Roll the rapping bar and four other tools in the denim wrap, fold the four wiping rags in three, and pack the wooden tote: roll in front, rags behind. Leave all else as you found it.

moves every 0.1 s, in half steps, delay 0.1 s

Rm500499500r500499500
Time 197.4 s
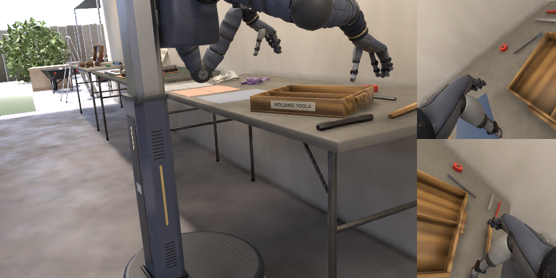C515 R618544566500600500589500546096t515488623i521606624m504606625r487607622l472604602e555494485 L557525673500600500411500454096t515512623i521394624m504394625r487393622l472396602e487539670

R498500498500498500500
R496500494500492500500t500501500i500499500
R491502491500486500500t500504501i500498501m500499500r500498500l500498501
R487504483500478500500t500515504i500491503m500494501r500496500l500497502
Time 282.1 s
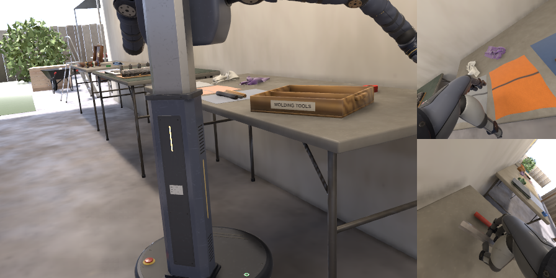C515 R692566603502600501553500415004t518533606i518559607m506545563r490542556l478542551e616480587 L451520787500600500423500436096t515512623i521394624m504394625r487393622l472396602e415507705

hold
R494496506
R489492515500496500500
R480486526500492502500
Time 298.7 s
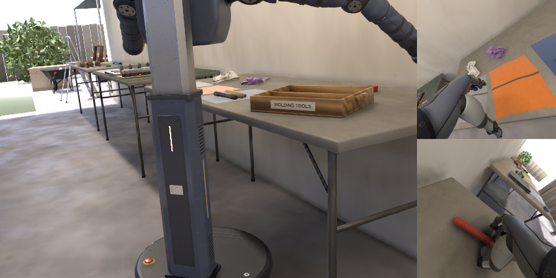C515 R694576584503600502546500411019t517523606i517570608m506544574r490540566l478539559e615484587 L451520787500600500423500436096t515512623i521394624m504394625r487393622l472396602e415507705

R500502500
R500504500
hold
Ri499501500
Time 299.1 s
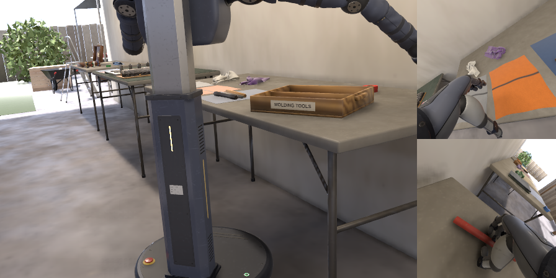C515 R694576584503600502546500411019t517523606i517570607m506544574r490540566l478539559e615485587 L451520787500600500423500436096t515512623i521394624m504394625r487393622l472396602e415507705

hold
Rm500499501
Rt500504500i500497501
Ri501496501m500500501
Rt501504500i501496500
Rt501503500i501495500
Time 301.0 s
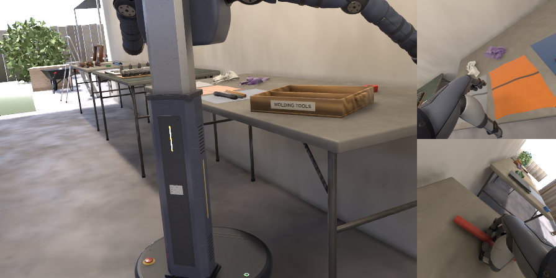C515 R694577584503600502546500411005t518532606i518560607m507544569r490540561l479540556e615485587 L451520787500600500423500436096t515512623i521394624m504394625r487393622l472396602e415507705

R500500500
R500498500m500500497r500501497l500501498
R500494502
R500486500
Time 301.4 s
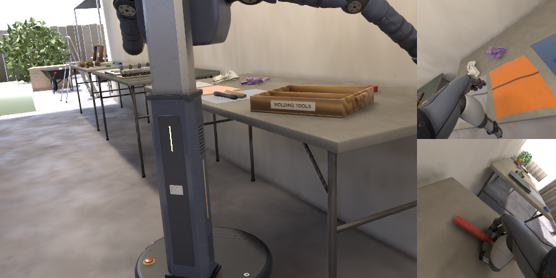C515 R694577584503600502547500411004t518533606i518560607m507544565r490541558l479540553e615485587 L451520787500600500423500436096t515512623i521394624m504394625r487393622l472396602e415507705

R500482500i501494498m500501498r500501498l500501498
R500480500
R500482500
R500482498r499502499
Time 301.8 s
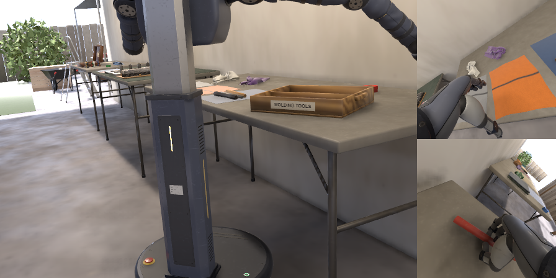C515 R694573584503600502547500411005t518533606i518560607m507545563r490542556l478541551e615482585 L451520787500600500423500436096t515512623i521394624m504394625r487393622l472396602e415507705

R500482500
R500482500
R500484500
R500482500
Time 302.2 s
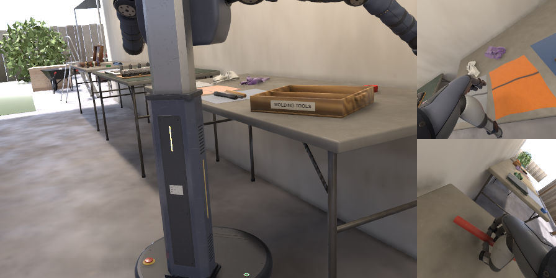C515 R694569584503600502547500411005t518533606i518560607m507545563r490543556l478541551e616479583 L451520787500600500423500436096t515512623i521394624m504394625r487393622l472396602e415507705

R500480500
R498484500
R498490500
hold
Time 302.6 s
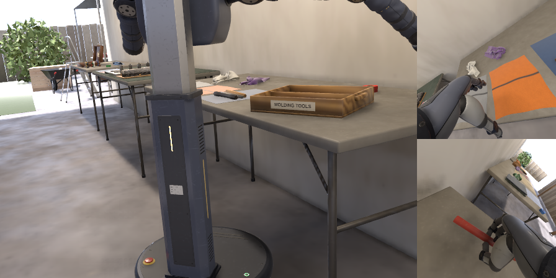C515 R694566584503600502546500411005t518533606i518560607m507545563r490543556l478541551e616477581 L451520787500600500423500436096t515512623i521394624m504394625r487393622l472396602e415507705

hold
hold
R496496506500498500500
R491494515500496500500
R482488529498494502500
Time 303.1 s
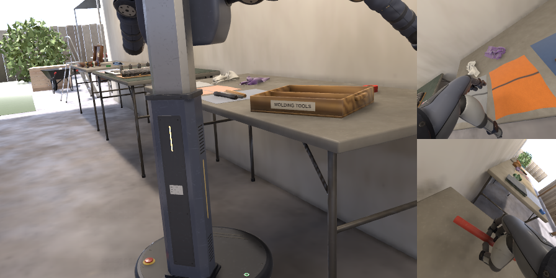C515 R694565585503600502547500412005t518533606i518560607m507545563r490543556l478541551e616476580 L451520787500600500423500436096t515512623i521394624m504394625r487393622l472396602e415507705

R475484544498490502500
R470480556498488502500
R463478565498486504500
R457478573498482504500
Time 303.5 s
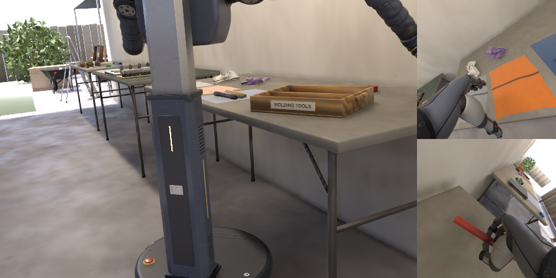C515 R688562595502600500554499416005t518533606i518560607m507545563r490543556l478541551e615473578 L451520787500600500423500436096t515512623i521394624m504394625r487393622l472396602e415507705

R455480573498482502500
R453482576500482502500
R452484578500482502500
R450490578500482502500
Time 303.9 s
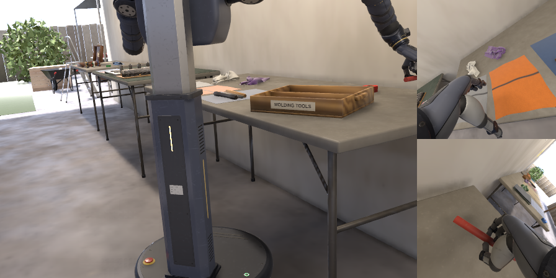C515 R678557611500600500565500424005t518533606i518560607m507545563r490543556l478541551e615471576 L451520787500600500423500436096t515512623i521394624m504394625r487393622l472396602e415507705

R450496578500482500500
R451496576500482500500
R453494576500480502500
R451496574500480502500
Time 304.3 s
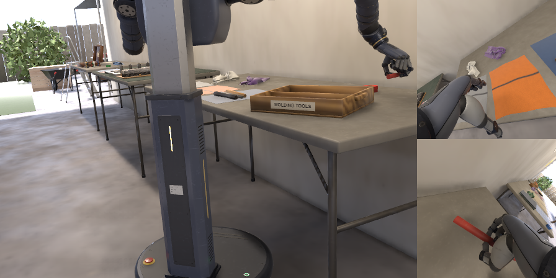C515 R668556627500600499574500433005t518533606i518560607m507545563r490543556l478541551e616472579 L451520787500600500423500436096t515512623i521394624m504394625r487393622l472396602e415507705

R451498574500482500500
R451498576502482500500e504508534
R454498578500480500500e505506542
R451498576500480500500
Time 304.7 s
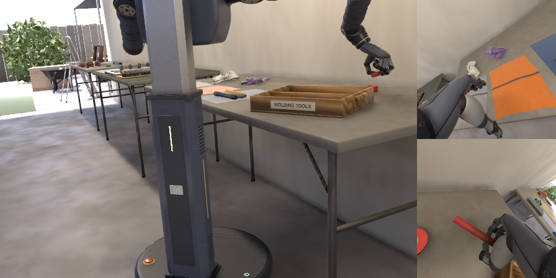C515 R658555643500600500583500444005t518533606i518560607m507545563r490543556l478541551e617474585 L451520787500600500423500436096t515512623i521394624m504394625r487393622l472396602e415507705

R449498572500482500500
R445498568500482502500
R441498564500480502500
R438500563502480500500
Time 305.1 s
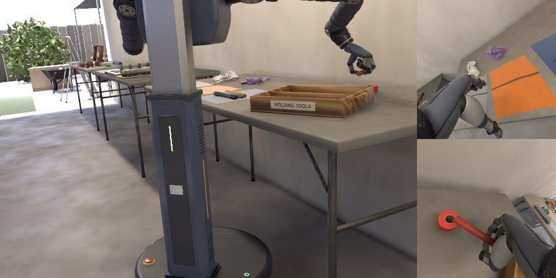C515 R646555659499600499590500456005t518533606i518560607m507545563r490543556l478541551e617477594 L451520787500600500423500436096t515512623i521394624m504394625r487393622l472396602e415507705

R438500561502480500500
R434500561500480500500
R434498561500480500500e495506546
R434498563500480500500
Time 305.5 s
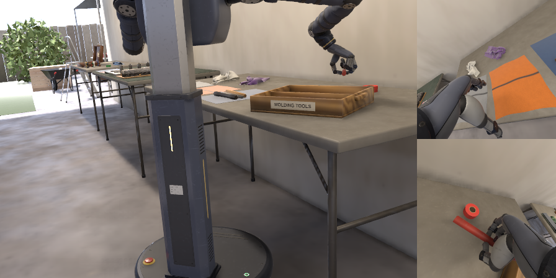C515 R633555672500600500596500470005t518533606i518560607m507545563r490543556l478541551e616480602 L451520787500600500423500436096t515512623i521394624m504394625r487393622l472396602e415507705

R436498563500480500500
R436500563500480500500
R434500563500482500500
R432500563500482502500
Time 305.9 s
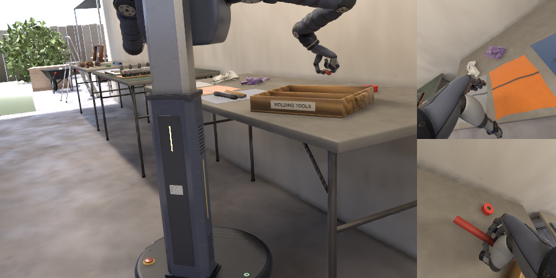C515 R619555685500600500599500485005t518533606i518560607m507545563r490543556l478541551e614482613 L451520787500600500423500436096t515512623i521394624m504394625r487393622l472396602e415507705

R430500561500480502500e480508560
R432500557500480500500
R432500551502480500500
R429502547502482500500
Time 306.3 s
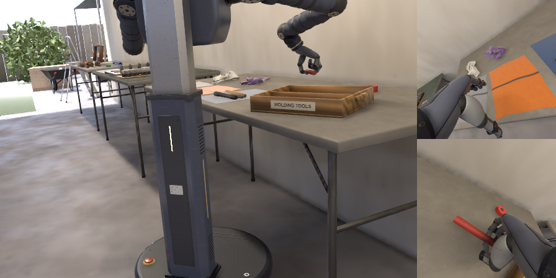C515 R604555698500600499600500499005t518533606i518560607m507545563r490543556l478541551e610484625 L451520787500600500423500436096t515512623i521394624m504394625r487393622l472396602e415507705

R425502544502484500500
R420502536500484500500e473506548
R414502528502484500500
R412500524502486502500
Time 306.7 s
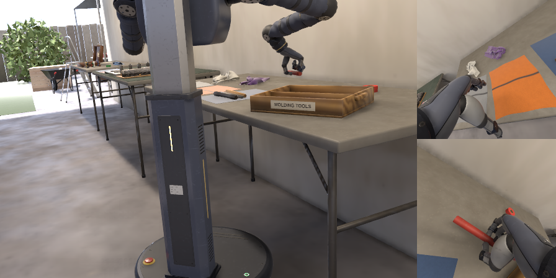C515 R588555706500600500599500511005t518533606i518560607m507545563r490543556l478541551e605487636 L451520787500600500423500436096t515512623i521394624m504394625r487393622l472396602e415507705

R413502522502486502500
R414500524502486500500e463508547
R412500526500484500500
R412500526500484500500
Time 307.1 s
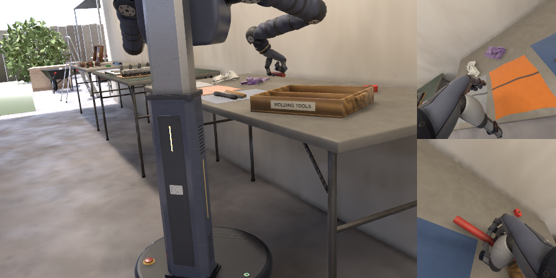C515 R569556712500600502598500522005t518533606i518560607m507545563r490543556l478541551e598489645 L451520787500600500423500436096t515512623i521394624m504394625r487393622l472396602e415507705

R410502525502486502500
R411504523502486502500e451510544
R413504522502486500500e447506544
R417504522502486500500e447508540
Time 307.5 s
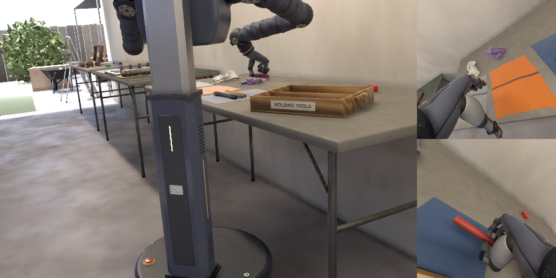C515 R550556717499600502595500532005t518533606i518560607m507545563r490543556l478541551e588492655 L451520787500600500423500436096t515512623i521394624m504394625r487393622l472396602e415507705

R419506518502488500500e446512534
R425512512500490502500e450514528
R432516507500494502500e452514524
R440520500
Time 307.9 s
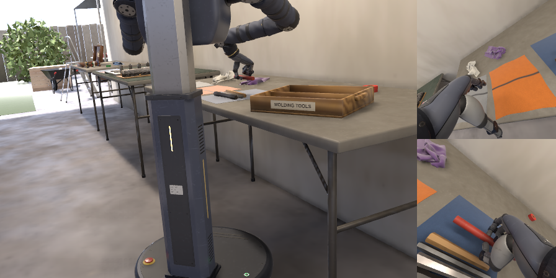C515 R533558721498600502592501540005t518533606i518560607m507545563r490543556l478541551e576494662 L451520787500600500423500436096t515512623i521394624m504394625r487393622l472396602e415507705

R444522496502498500500
R453526493
R464526495
R476524496
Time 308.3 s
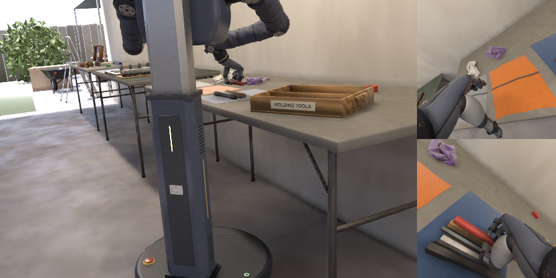C515 R522563720498600503591500541005t518533606i518560607m507545563r490543556l478541551e567498665 L451520787500600500423500436096t515512623i521394624m504394625r487393622l472396602e415507705

R484522495
R492514497
R496508498
hold
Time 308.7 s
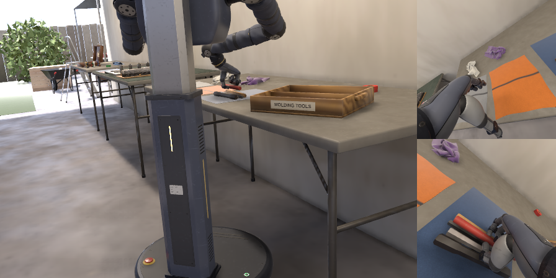C515 R519567719498600503591500541005t518533606i518560607m507545563r490543556l478541551e563501666 L451520787500600500423500436096t515512623i521394624m504394625r487393622l472396602e415507705

hold
hold
R502502500
R502506500
R500508500
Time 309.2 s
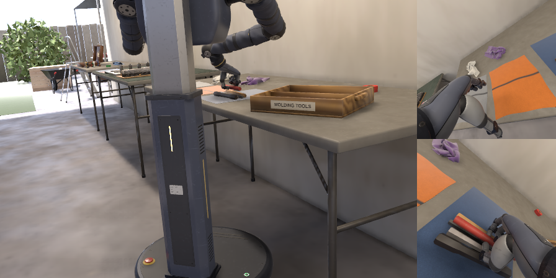C515 R519568719498600503591500541005t518533606i518560607m507545563r490543556l478541551e563501665 L451520787500600500423500436096t515512623i521394624m504394625r487393622l472396602e415507705

R500508500
R500508500
R500510500
R500508500
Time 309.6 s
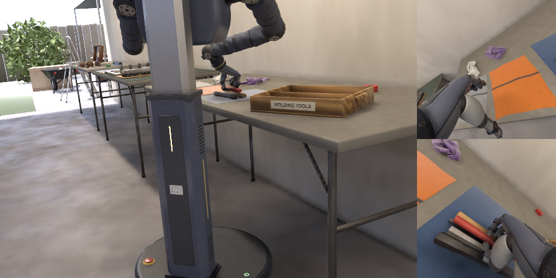C515 R519570719498600503591500541005t518533606i518560607m507545563r490543556l478541551e563502665 L451520787500600500423500436096t515512623i521394624m504394625r487393622l472396602e415507705

R500508500
R500508500
R498508500
R498506500e496496504
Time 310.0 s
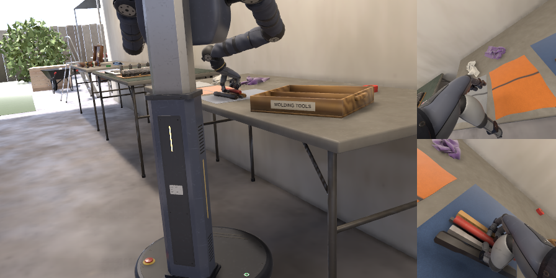C515 R519572719498600503591500541005t518533606i518560607m507545563r490543556l478541551e562503665 L451520787500600500423500436096t515512623i521394624m504394625r487393622l472396602e415507705

R500500500e500500500
hold
R502500500
hold
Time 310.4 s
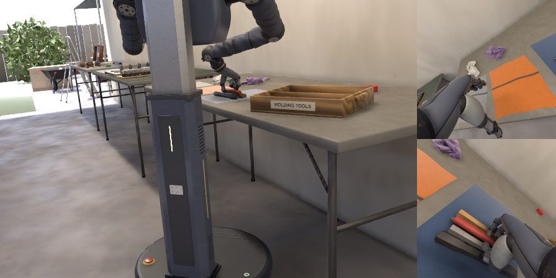C515 R519572719498600503591500541004t518533606i518560607m507545563r490543556l478541551e562504665 L451520787500600500423500436096t515512623i521394624m504394625r487393622l472396602e415507705

hold
hold
R500498498
R500494498498500500500t500502499i501495498
Rt500501499i500498499
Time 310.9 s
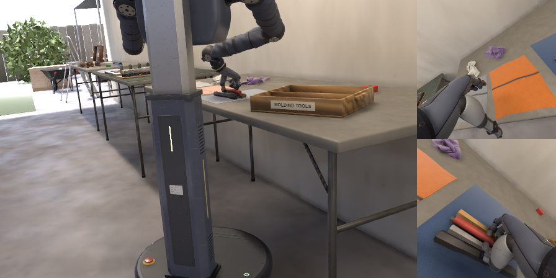C515 R519572719498600503591500541005t518533606i518560607m507545563r490543556l478541551e562503665 L451520787500600500423500436096t515512623i521394624m504394625r487393622l472396602e415507705

Rt500499500i500501500
Rt500498501i500502500
Rt500496500i500503500
Rt500496501i500503500
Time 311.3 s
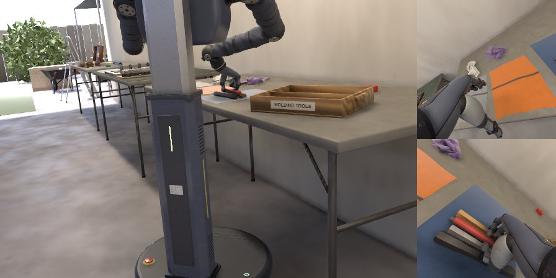C515 R519571719498600502591501541007t518531607i518562608m507545563r490543556l478541551e562503665 L451520787500600500423500436096t515512623i521394624m504394625r487393622l472396602e415507705

Rt500498499i500503500m500499502r500499502l500499501
Rm500499506r500498504l500499504
Rm500498507r501497505l500499503
Rm500499507r500499506l501499505
